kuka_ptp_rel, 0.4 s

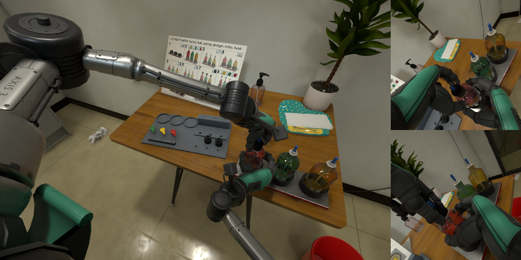R joints 23 3 -65 88 118 87 -13, 502 38 838, 93 27 -25, 28 -96 0, 55, tips 15 9 125, 23 78 126, 6 79 125, -10 43 55, -22 42 50. L joints 109 40 -115 112 58 -46 61, 501 46 893, -1 -1 -100, -89 46 1, 39, tips 15 -20 125, 24 -74 126, 6 -74 125, -10 -41 66, -21 -39 59. Torso joints 246. Base. Head 27 39. Camera 130 39 1300, 61 35 -71, 45 -89 -6

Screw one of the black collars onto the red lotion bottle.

R: PTP_REL {A1 -0.05, A2 -0.13, A3 -0.03, A4 -0.65, A5 0.01, A6 -0.20, A7 0.42}
R: GRIP(39.5)
L: PTP_REL {A1 -4.99, A2 -12.29, A3 5.25, A4 -4.25, A5 -2.65, A6 -32.20, A7 41.35}
L: GRIP(39.7)
SET_torso({t1 2.3})
